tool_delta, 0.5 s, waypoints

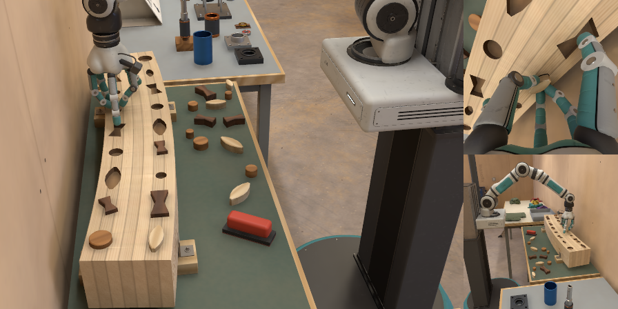R -280 653 1205, 1 100 1, -99 1 10, 15, tips 0 -17 146, 89 -29 145, 9 12 147, -9 12 146, -100 -32 140. Base. Camera 826, 0 56 83, 100 0 0

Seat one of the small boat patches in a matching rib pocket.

R500500511500500500485t500517490i500500500m496486493r503488494l499500500
